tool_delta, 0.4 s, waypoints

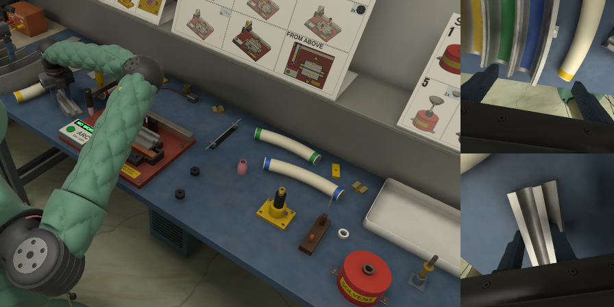R -571 966 1288, 0 100 0, 77 0 63, 38. L -787 825 1376, 0 100 0, 80 0 -61, 110. Camera 992, 6 68 73, 100 -8 0

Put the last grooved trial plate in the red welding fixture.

R496499435499499499462 L500500500
